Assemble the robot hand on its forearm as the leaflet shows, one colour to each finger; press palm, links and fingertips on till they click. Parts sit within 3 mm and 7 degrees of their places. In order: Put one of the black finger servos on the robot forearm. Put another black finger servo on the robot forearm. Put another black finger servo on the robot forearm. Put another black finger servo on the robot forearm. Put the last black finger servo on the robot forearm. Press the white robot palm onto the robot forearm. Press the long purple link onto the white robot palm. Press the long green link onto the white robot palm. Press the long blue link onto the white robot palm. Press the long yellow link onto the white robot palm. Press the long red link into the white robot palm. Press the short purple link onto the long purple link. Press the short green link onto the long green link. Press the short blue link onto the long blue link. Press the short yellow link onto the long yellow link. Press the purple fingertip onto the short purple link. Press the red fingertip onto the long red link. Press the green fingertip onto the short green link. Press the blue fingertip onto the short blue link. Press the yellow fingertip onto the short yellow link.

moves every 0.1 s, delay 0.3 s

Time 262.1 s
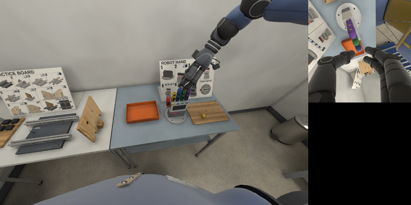C549 R540584356455588483489476404024t500476676i515523678m485523678e667506303

R518496495504483494500e489478499
R520501494504483494500e489478498
R521506494504483494500e489477496
R522511495504483494500e490476493
R522516495504483495500e493484495
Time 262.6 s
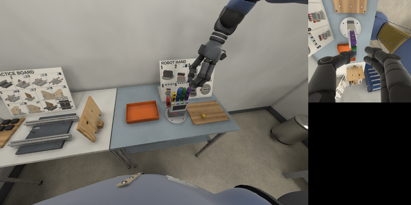C549 R549581354469592477516481403024t500476676i515523678m485523678e663497303

R522521494505484496500e499495497
R523527494506484496500
R523531494506483496500
R521535494506483496500
R519539494506484497500e506513501
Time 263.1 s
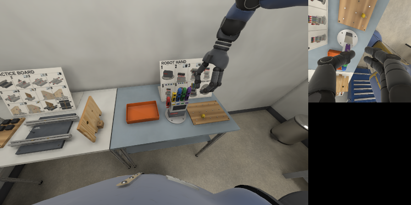C549 R563591352484596478544487411024t500476676i515523678m485523678e659488300

R518541494506484497500e508515501
R517542495507484498500e509518501
R516542495507484498500
R515542495507484498500
R512539496506486499500e515531501
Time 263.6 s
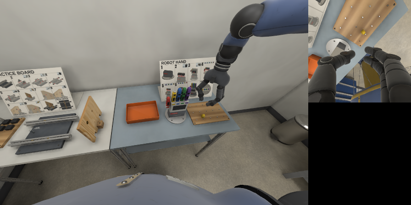C549 R575612349495599484570492429024t500476676i515523678m485523678e663494301

R509535496505489500500
R506527497504493500500
R503517498502496500500
R500507499501498500500
R499501499
